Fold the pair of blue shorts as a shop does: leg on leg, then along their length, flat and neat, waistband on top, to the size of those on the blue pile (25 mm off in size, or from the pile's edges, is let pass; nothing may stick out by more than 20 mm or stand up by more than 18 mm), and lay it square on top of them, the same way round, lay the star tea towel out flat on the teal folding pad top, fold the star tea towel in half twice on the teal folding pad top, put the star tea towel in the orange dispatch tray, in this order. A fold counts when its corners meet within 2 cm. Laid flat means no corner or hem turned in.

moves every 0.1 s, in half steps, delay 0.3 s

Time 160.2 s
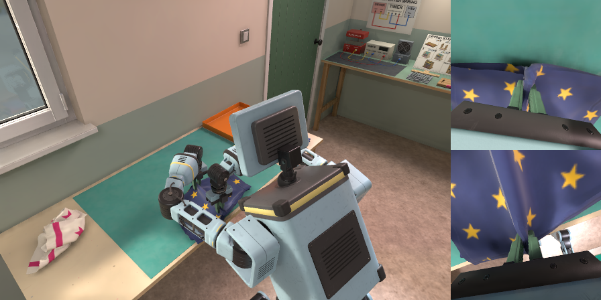C535 R488760499500600500581501559011e551694542 L459760537500600501581500558012e444710461

R494460503 L496458501e506470503
R496456504 L496452504
R497452506 L496448507
R496448507 L497448509
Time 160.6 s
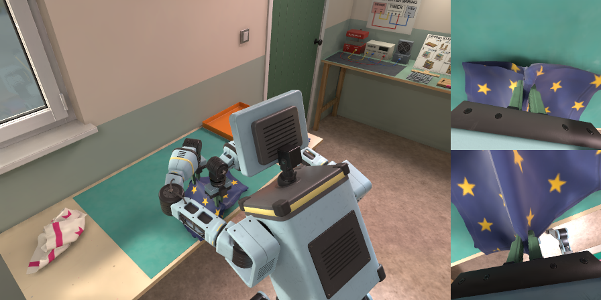C535 R487751500500600500581501559011e552690541 L459751538500600501581500558012e445706462

R493446507 L497444509
R493446507 L496442507
R494446506 L493444507
R494448506 L492444506
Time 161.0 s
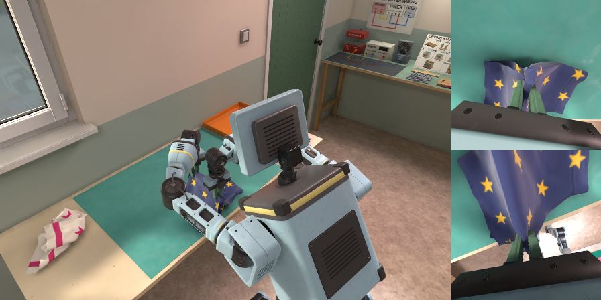C535 R486741501500600500581501559011e553686540 L458740540500600500581500558012e448700464

R494446506 L489446506
R493444507 L493444504
R494444509 L494444503
R496446510501498499500 L496446504499498501500
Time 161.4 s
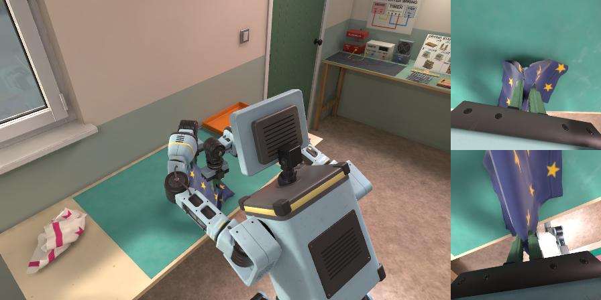C535 R484729502500600500581501559011e553681538 L456728541500600500581500558012e451695466

R499448513501494499500 L494446506499494501500
R500446514500492500500 L494448509500492500500
R503446517500492500500 L492448511501492501500
R504448516500492500500 L492450509500492500500
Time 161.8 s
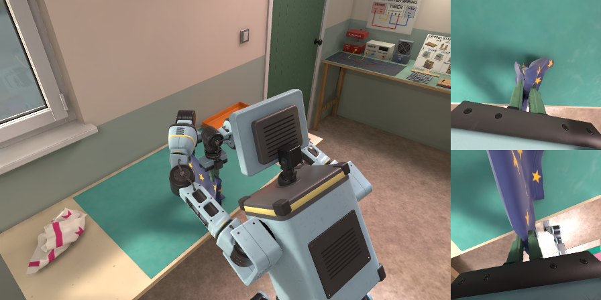C535 R483717504500600500580500560011e553676534 L455717542500600500580500559012e456689469

R506452514500490500500 L494450506500490500500
R507466518500484500500 L491464497500484500500
R512482523500478500500 L489480492500478503500
R512488525500476500500 L486488489499474501500
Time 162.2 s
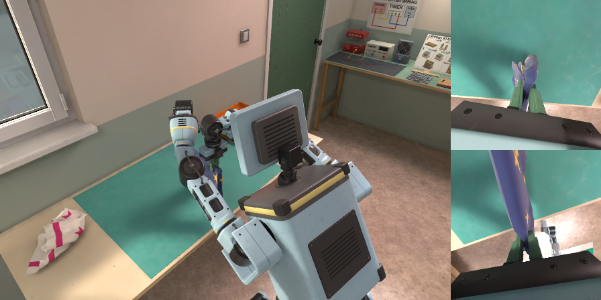C535 R484706508500600500576500565011e554673532 L453706544500600500577500564012e465682473

R513488524500474500500 L487490490500474500500
R512488523500474500497 L489490489500474500500
R510490521500474500497 L487490487500474500500
R512490523500474500497 L486490489500474500500e501490493
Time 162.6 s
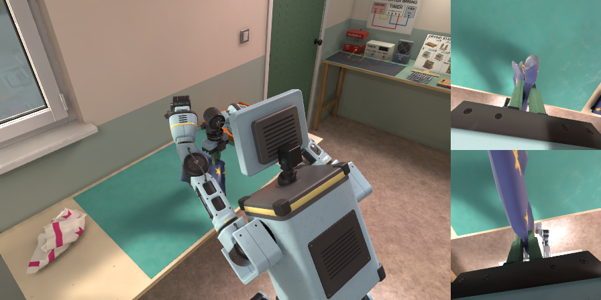C535 R486702512500600500565500576011e556671533 L451701542500600500565500576012e469679475

R513490524500474500497 L486490489500474500500
R513488524500476500500 L489488489500474500500
R512488523500476500497 L490488490500476500500
R509492517500480500500 L490492493500482500500
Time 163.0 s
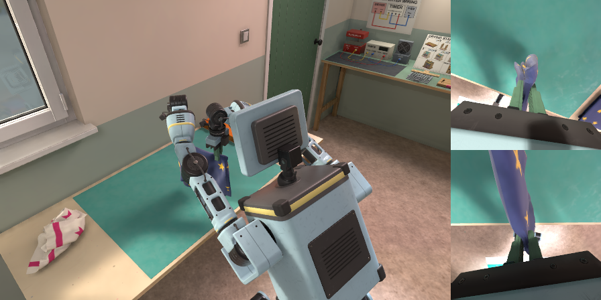C535 R489700517500600500548500587011e558672536 L448699540499600500549500587012e467678473

R506494511500488500500 L496494496500488500500
R503496506500494500500 L499498499500492500500
L499498499
hold
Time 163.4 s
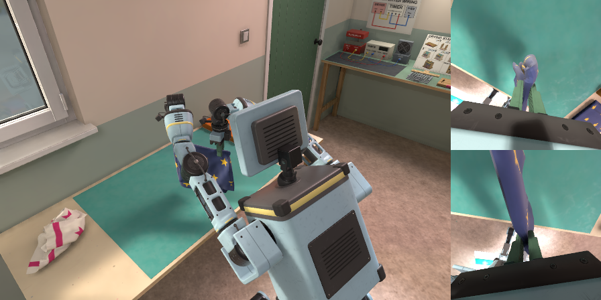C535 R491698522500600499534501594010e560672538 L446697538500600500535500594012e468677472

hold
hold
hold
hold
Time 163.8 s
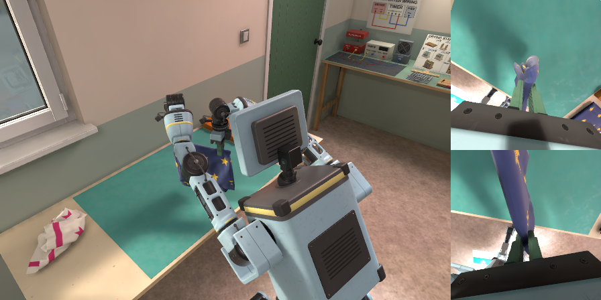C535 R491697522500600499533501595010e560672538 L446697538500600500532500595012e468677472

hold
hold
hold
hold
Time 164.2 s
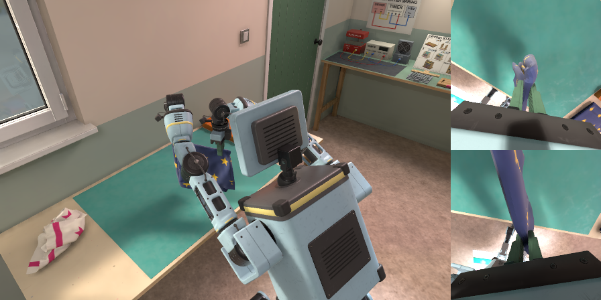C535 R491697522500600499533501595010e560672538 L446697538500600500532500595012e468677472

hold
hold
hold
hold
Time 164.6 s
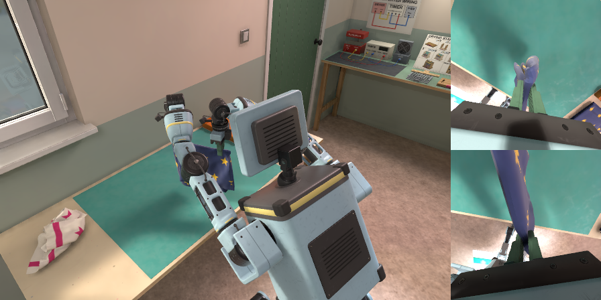C535 R491697522500600499533500595010e560672538 L446697538500600500532500595012e468677472

hold
hold
hold
hold
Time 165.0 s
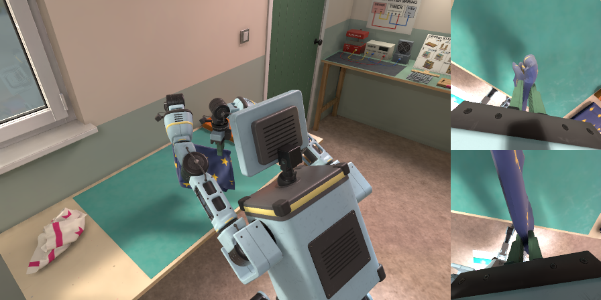C535 R491697522500600499533500595010e560672538 L446697538500600500532500595012e468677472

hold
hold
hold
hold
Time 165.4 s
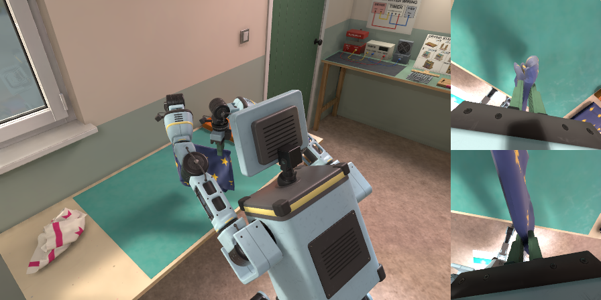C535 R491697522500600499533500595010e560672538 L446697538500600500532500595012e468677472

hold
hold
hold
hold
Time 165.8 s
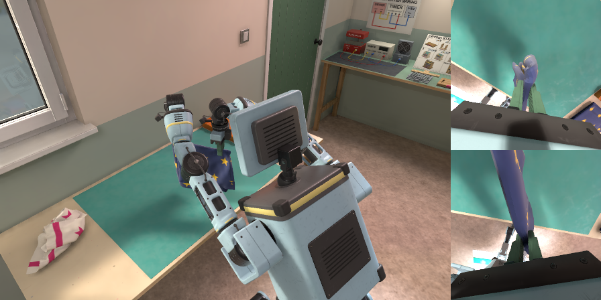C535 R491697522500600499533500595010e560672538 L446697538500600500532500595012e468677472

hold
R500498506503496500500 L503498500503498500500
R502496513504492499500 L503496500503492500500
R503492523506486500500 L501492499504486499500
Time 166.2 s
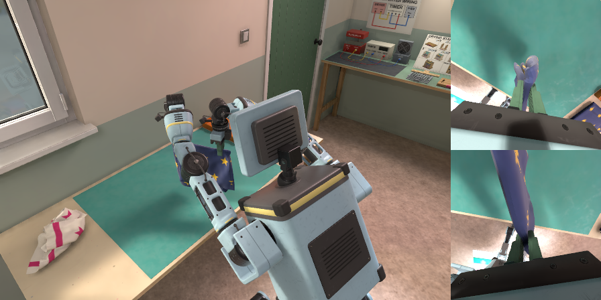C535 R491697522500600499533500595010e560672538 L446697538500600500532500595012e468677472

R506490531507480499500 L503490500507480499500e484490482
R506490537507478499500 L501490499508478500500
R505492535508478500497 L500490497510478499500
R503490537508478500500 L501488499508478497504
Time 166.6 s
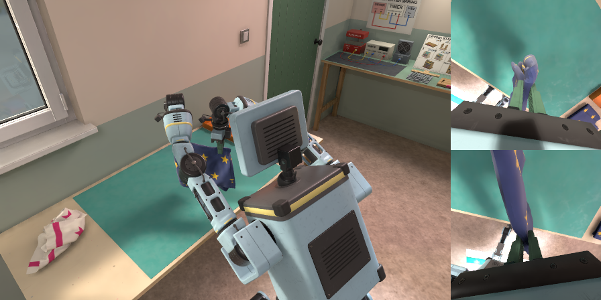C535 R491696526500600503525497597010e561672538 L446696538500600503525497597012e466677471

R505488538508478500500 L501488499507478499500
R505488538508478500500 L500488500507478499500
R505488535508478500500 L500490500510478499500
R505490535510478499500 L501490499510478499500
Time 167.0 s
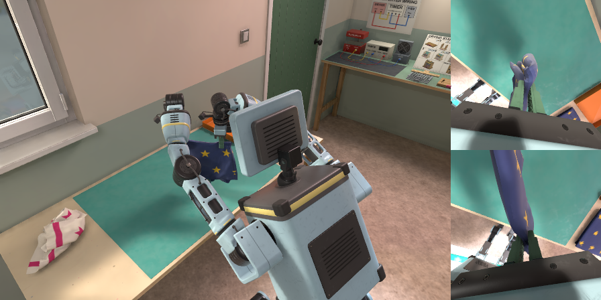C535 R492694533500600509508491599010e562671539 L446694537500600509509491599010e461675466

R506490537510478499500 L501488499507478499500
R505490538508478500500 L504488501507478499500
R505490541507478501497 L509490506509478503500
R505490541509478503500 L513492507509478503500e496490484
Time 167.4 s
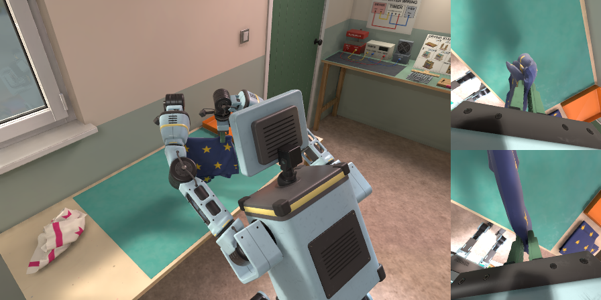C535 R493692541498599515492485599010e563670540 L446692537498599515492485599010e458675462

R505492541510480504500 L517492508509478503500
R505494541510480504500 L517492508509478503500
R506494542509478503497 L517492508510478504500
R506492542509478503500 L518492510510478504500
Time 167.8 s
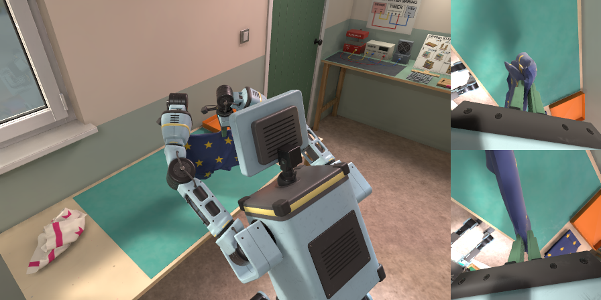C535 R494690550494598520476479595008e566670542 L448690539494598520476479595010e457673460

R507490544510478504500 L518492510509480503500
R507492544510478504500 L520494508509480503500
R506494545509478503500 L520494508509478503500
R505494544507478504500 L517492508509478503504
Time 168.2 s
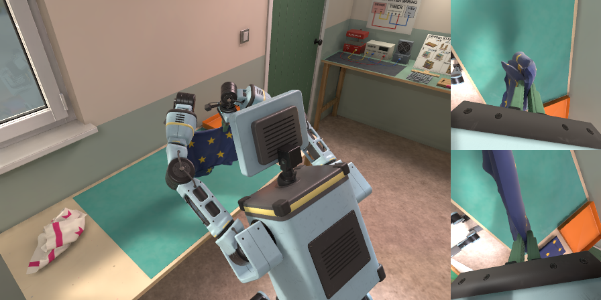C535 R495689559488596525462472588007e570670545 L452689541488596526462472588010e456672458

R506494542509480506500 L517492508509480503500
R504494530507484504500 L514494506507484504500
R502496518504490501500 L510496504506488503500
R500496508503494500500
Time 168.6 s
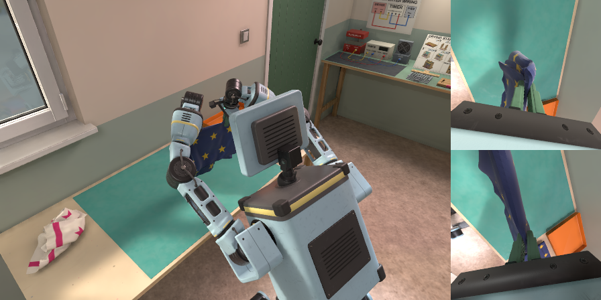C535 R496688569481594529449466579007e574671549 L456687543481594529449466579010e457670458

R500498503
hold
hold
hold
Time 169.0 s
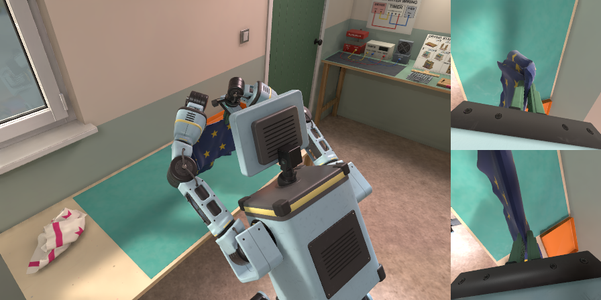C535 R496687573478593530444463574007e577672551 L458687543478593531444462574010e458670458

R500500500 B500499500
B500497501
B501494501
B501491501
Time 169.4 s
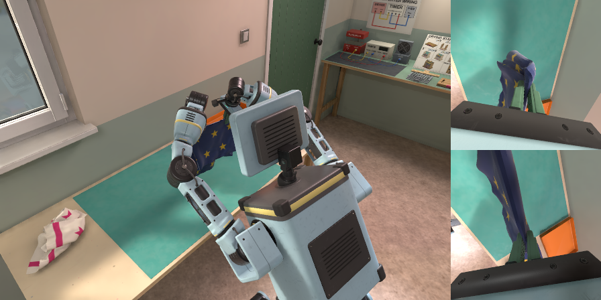C535 R496687573478593530444463574007e577672551 L458687544478593531445462574010e458670458

B501489501
B501488502
B501486503
B501483503
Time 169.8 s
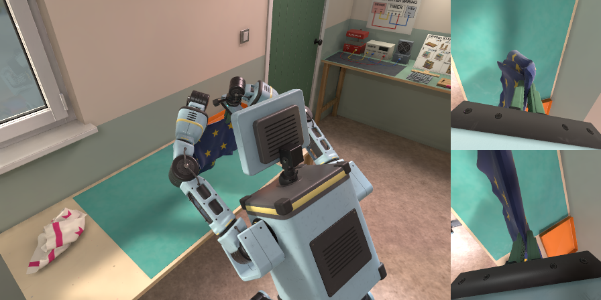C535 R498687574478593530444463574007e578672552 L459687545478593531444462574010e460670460

B501481503
B502479503
B502477504
B502475504
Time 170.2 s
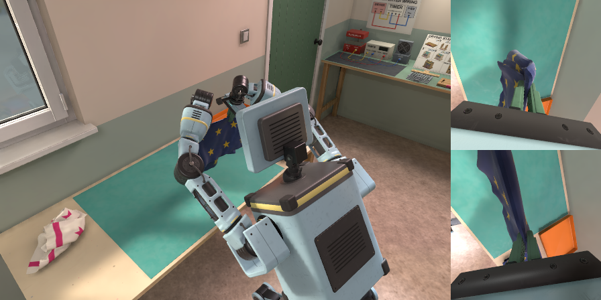C535 R501687578477593530444463574007e582672556 L463687548478593530444462574010e464670463

B502473504
B503471504
B503470505
B503469505
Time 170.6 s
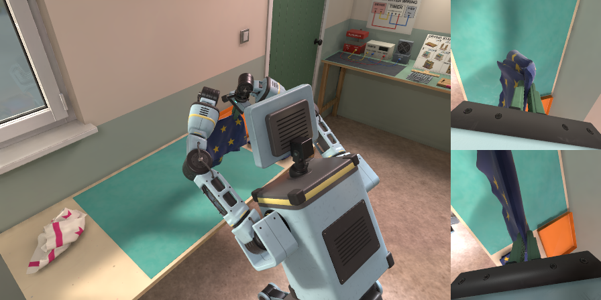C535 R507687584477593530443463573007e588672563 L470687554477593530443462573010e471670468

B503467506
L501498499 B503466506
B503464506
B503463506
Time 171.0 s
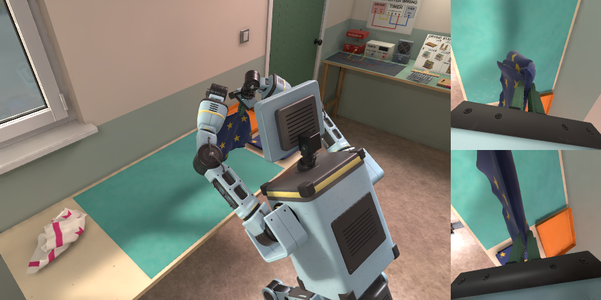C535 R515687592477593529442463572007e595672572 L478687561477593530442462572010e480670475

B503462506
B503462506
B503461506
B503460506
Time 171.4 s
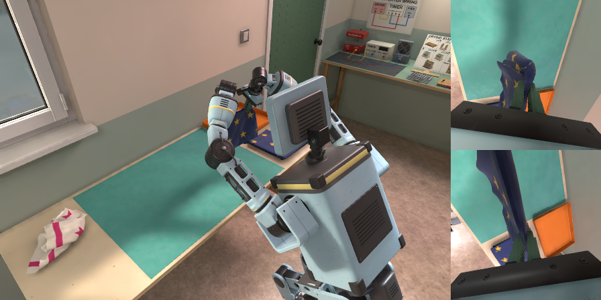C535 R524687601476593529440463571007e604672582 L487687570476593529441462571009e491670484

B504460506
B504460507
B504459507
B503459507
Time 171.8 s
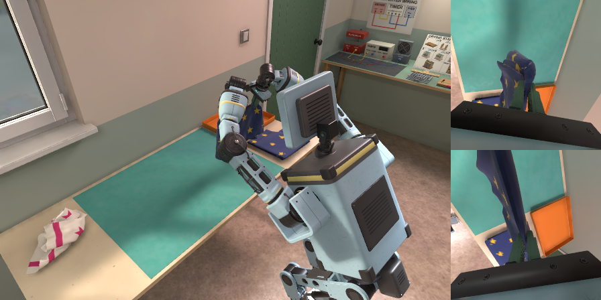C535 R533687612476593528439463570007e614672594 L497687580476593529439462570009e502670494

B503459506
B503459506
B504459507
B504460507
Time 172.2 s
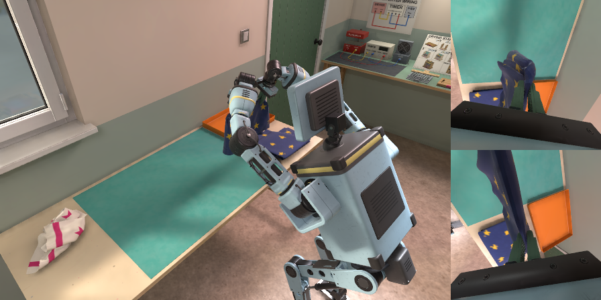C535 R543687623475593528438463569007e624672607 L507687590475593528438462569009e514670504

B504461506
B503462506
B503462506
B503463506
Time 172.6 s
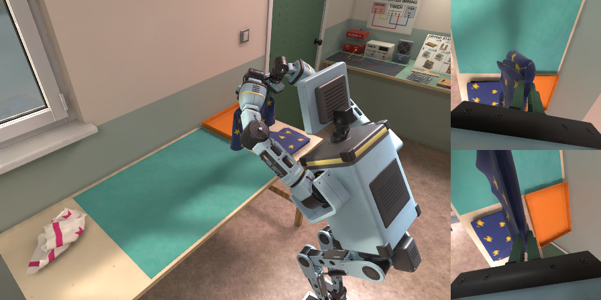C535 R552687634474593527436463568007e633672620 L517687601475593528437462567009e526670515

B503464506
B503465506
B503466506
B503468505
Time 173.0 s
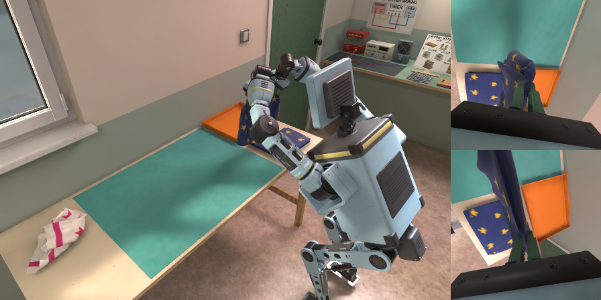C535 R561687644474593527435463566007e642672632 L527687611474593527435462566009e537670525

B503470505
B502471504
B502472504
B502474504
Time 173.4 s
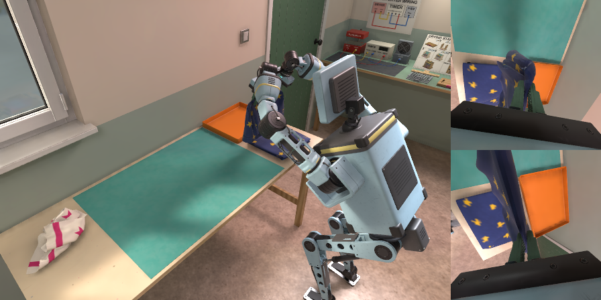C535 R568687654473593526434463565007e650672643 L534687619474593527434462565009e546670534

B502476504
B502478504
B502481503
B502483503
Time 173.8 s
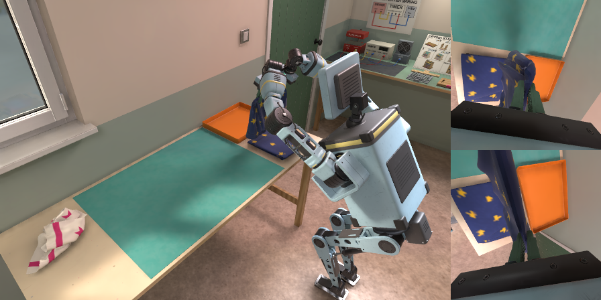C535 R574687662473593526433463565007e656672652 L541687627473593527433462564009e554670542

B501484503
B501486502
B501489501
B501491501
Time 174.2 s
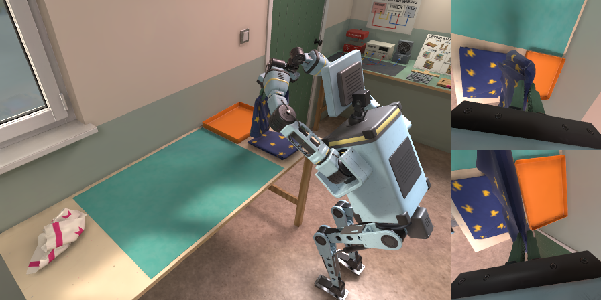C535 R577687667473593526433463564007e660672658 L545687632473593526433462564009e559670547

B500493502
B500495501
hold
hold
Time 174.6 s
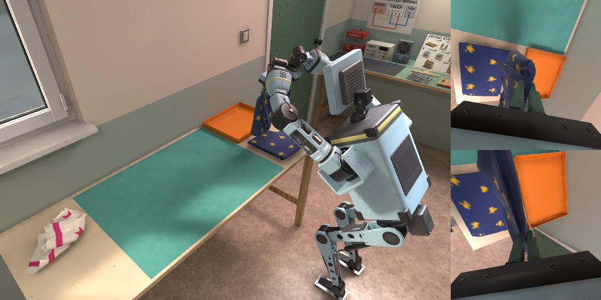C535 R580687670473593526432463564007e663672662 L547687635473593526433462563009e562670551

hold
hold
hold
hold
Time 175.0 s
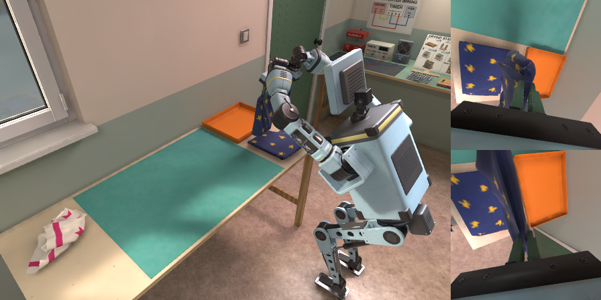C535 R580687671473593526432463563007e663672663 L548687635473593526432462563009e563670551

hold
hold
hold
hold
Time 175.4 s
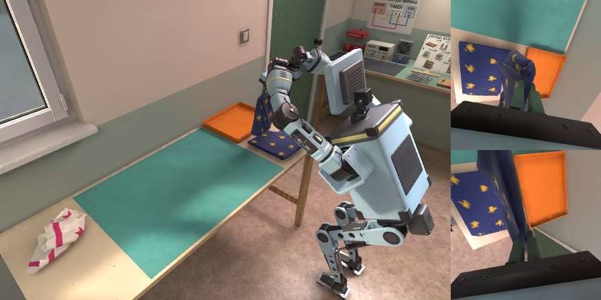C535 R580687671473593526432463563007e663672663 L548687635473593526432462563009e563670551

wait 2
R496500507 L496500504
R489502514501500501500 L490502513501500501500
R479506524503500503500 L480506526503500503500
R471508533504500504500 L475506537504500504500
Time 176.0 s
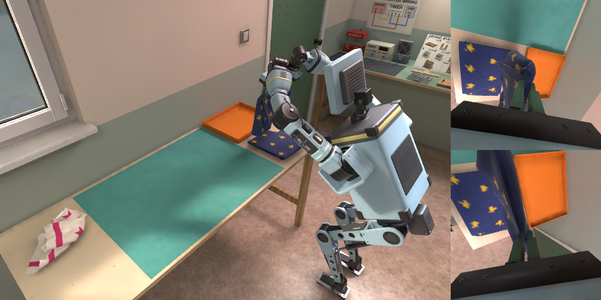C535 R580687671473593526432463563007e663672663 L548687635473593526432462563009e563670551

R468510538504500504500 L472508543504500504500
R468512541506500506500 L469508543504498507500
R469510540506500506500 L468508541504498507500
R469508537504500504500 L468506541506500506500
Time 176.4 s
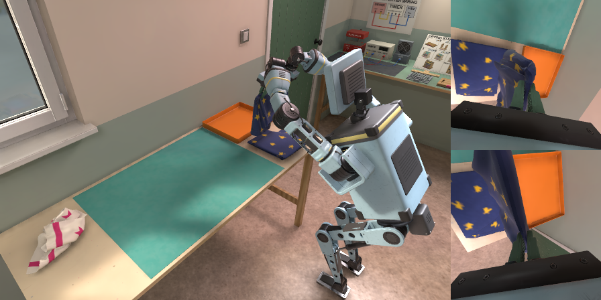C535 R576688675471592527433461563007e661673661 L544688640472592528433461563009e565671556

R472506537504500504500 L469506543504500504500
R476510536507500504500 L471510538504500504500
R486520523506500506500 L483520526504500507500
R497532506504500504500 L493530510504498507500
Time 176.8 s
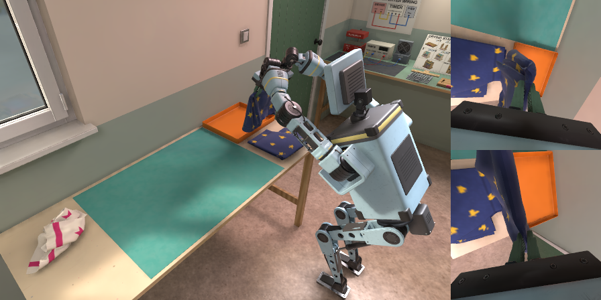C535 R569690684468590530434457562007e655675658 L537690649468590530434456561009e570674565

R508536494504500504500 L503540494504498504500e450508457
R514538489504500504500 L510542487506500503500
R520536486504500504500 L517538480506502503500
R520534483504500504500 L521536476504500504500
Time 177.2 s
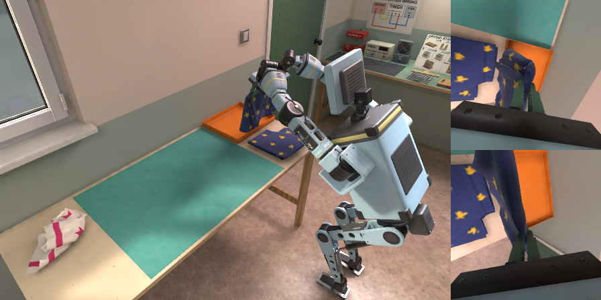C535 R566695689466588533436453560007e654678659 L533694655465588532436452560009e572677569

R521534479504500504500 L524534473504500504500
R524534476504500504500 L525536474503500503500
R525534474503500506500 L527534476503500503500
R527536476503498506500 L528534477504500504500
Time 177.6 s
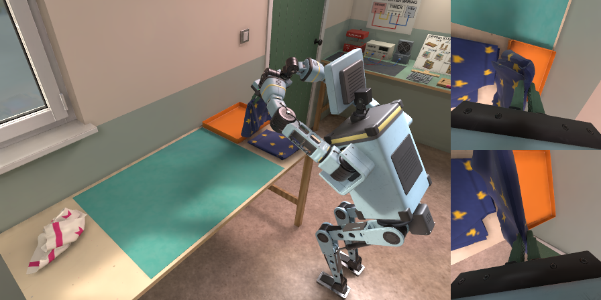C535 R569703686463586536438448559007e663681669 L536703651462585536438448558009e561679558

R527536476504500504500 L525532477506500506500
R525534474504500504500 L524534476504500504500e484504470
R524532476504500504500 L524534473504500504500
R525530477504500504500 L524534473504500504500
